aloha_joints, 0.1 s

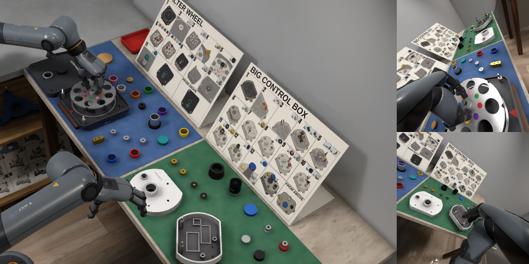R joints 72 121 -59 120 -78 59 -156, 465 -317 1073, 0 0 -100, 100 0 0, 96, tips 17 -13 122, 29 106 123, 6 107 125, -18 107 121. L joints 19 80 -13 121 87 -63 -3, 538 279 944, 0 0 -100, -75 66 0, 11, tips 17 -28 123, 25 -65 124, 6 -45 64, -14 -42 56. Torso joints 581. Base. Camera 291 -1117 2180, 30 64 -71, 93 -35 8
[0.339, 1.394, -0.220, 2.111, 1.519, -1.091, -0.047, 0.11, 0.017, -0.028, 0.123, 0.025, -0.065, 0.124, 0.006, -0.045, 0.064, -0.014, -0.042, 0.056, 1.259, 2.107, -1.035, 2.102, -1.356, 1.031, -2.718, 1.00, 0.017, -0.013, 0.122, 0.029, 0.106, 0.123, 0.006, 0.107, 0.125, -0.018, 0.107, 0.121, 0.581, 0.000, 0.000, 0.000]

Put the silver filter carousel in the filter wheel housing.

[0.343, 1.388, -0.221, 2.102, 1.533, -1.097, -0.072, 0.00, 0.021, -0.048, 0.117, 0.023, -0.047, 0.117, 0.006, -0.045, 0.064, -0.013, -0.042, 0.056, 1.259, 2.108, -1.036, 2.102, -1.355, 1.030, -2.719, 1.00, 0.017, -0.013, 0.122, 0.029, 0.106, 0.124, 0.006, 0.107, 0.125, -0.018, 0.107, 0.121, 0.581, 0.000, 0.000, 0.000]
